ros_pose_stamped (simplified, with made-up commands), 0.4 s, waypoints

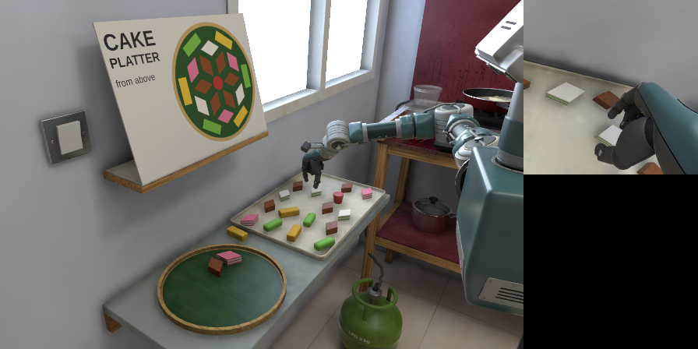R 497 -544 72, 0 1 -100, 72 -69 0, 25, tips 14 19 124, 15 75 126, 6 43 74, -10 40 66, -21 39 60. Base. Camera 238 673 666, 31 -85 -42, -94 -34 1
pose: {position: {x: 0.4970, y: -0.5443, z: 0.0718}, orientation: {x: -0.920, y: -0.393, z: -0.003, w: 0.003}}
gripper: {position: 0.0253}
thumb: {thumb_x: 0.0145, thumb_y: 0.0187, thumb_z: 0.1245}
index: {index_x: 0.0150, index_y: 0.0746, index_z: 0.1257}
middle: {middle_x: 0.0065, middle_y: 0.0434, middle_z: 0.0738}
ring: {ring_x: -0.0098, ring_y: 0.0403, ring_z: 0.0660}
little: {little_x: -0.0211, little_y: 0.0387, little_z: 0.0598}
base: {forward: 0.0000, left: 0.0000, turn_left: 0.000}

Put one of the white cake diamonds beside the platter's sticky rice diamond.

pose: {position: {x: 0.4857, y: -0.5818, z: 0.0607}, orientation: {x: -0.924, y: -0.382, z: -0.003, w: 0.004}}
gripper: {position: 0.0259}
thumb: {thumb_x: 0.0146, thumb_y: 0.0185, thumb_z: 0.1245}
index: {index_x: 0.0150, index_y: 0.0744, index_z: 0.1257}
middle: {middle_x: 0.0065, middle_y: 0.0435, middle_z: 0.0740}
ring: {ring_x: -0.0099, ring_y: 0.0403, ring_z: 0.0657}
little: {little_x: -0.0208, little_y: 0.0386, little_z: 0.0599}
base: {forward: -0.0001, left: 0.0002, turn_left: 0.000}
